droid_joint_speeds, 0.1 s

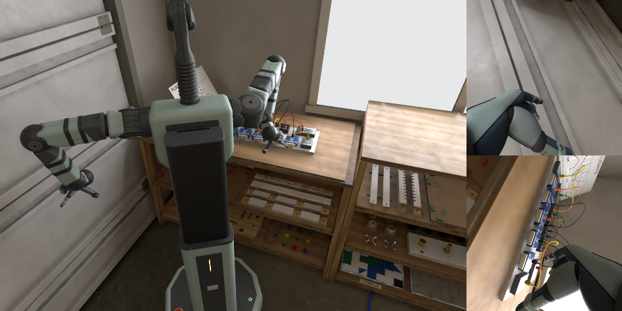R joints 114 32 -10 137 29 83 -33, 326 -438 148, 11 -72 -68, 99 15 0, 60, tips 13 -11 103, 12 87 104, 5 37 62, -8 34 55. L joints 53 103 43 118 -51 56 -140, 167 595 95, -24 71 -66, -96 -26 8, 60, tips 12 10 103, 12 -89 104, 5 -36 62, -8 -33 55. Torso joints 840. Base. Camera -914 3 996, 80 -12 -58, -17 -99 -3

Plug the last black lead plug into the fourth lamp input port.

done
